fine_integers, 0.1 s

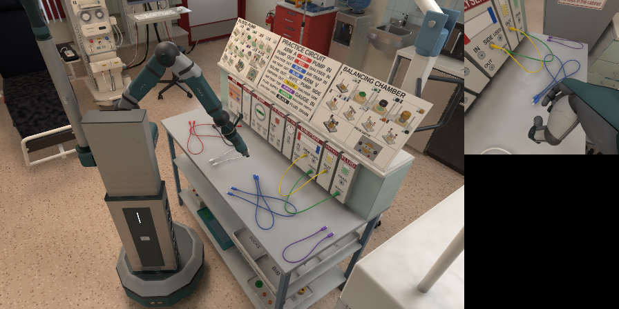R 57 -533 1019, 56 -25 -79, -80 -39 -45, 15, tips 17 26 106, 17 68 108, 6 43 74. Base. Camera -1135 -427 1978, 77 -3 -64, -4 -100 0
5679,-53309,101919,-23291,16517,-9697,1450,1701,2606,10621,1712,6771,10786,626,4342,7427,0,0,0

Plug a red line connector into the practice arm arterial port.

7966,-52894,101561,-24842,14583,-8993,1460,1672,2599,10676,1660,6818,10779,625,4361,7391,13,0,-5
